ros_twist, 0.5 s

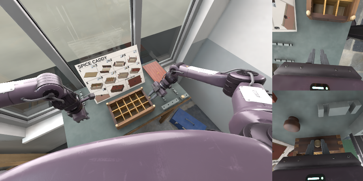R 448 -163 52, -24 66 -71, -94 -34 0, 22. L 342 239 150, 0 0 -100, -94 -34 0, 17. Base. Camera 124 -11 711, 52 -8 -85, -15 -99 0

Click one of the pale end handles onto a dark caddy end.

right_twist: {linear: {x: 0.000, y: 0.001, z: 0.000}, angular: {x: 0.00, y: 0.00, z: 0.00}}
right_gripper: {position: 0.036}
left_twist: {linear: {x: 0.000, y: 0.000, z: 0.000}, angular: {x: 0.00, y: 0.00, z: 0.00}}
left_gripper: {position: 0.017}
cmd_vel: {linear: {x: 0.000, y: 0.000}, angular: {z: 0.000}}
